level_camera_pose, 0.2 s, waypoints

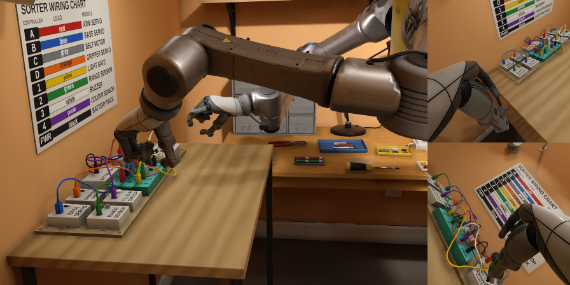R -69 402 1503, -73 67 15, -66 -64 -38, 19, tips 16 26 122, 17 75 124, 7 47 80, -11 43 71. L -114 301 897, 17 94 30, 87 0 -50, 10, tips 17 -32 122, 18 -70 124, 7 -46 80, -11 -43 72. Base. Camera 545, -1 28 96, 100 4 0
R483601626427567515434436462019t500500500i500500500m500500500r500500500 L472575474517594530587500450010t500500500i500500500m500500500r500500500 B500500500

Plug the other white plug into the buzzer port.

done
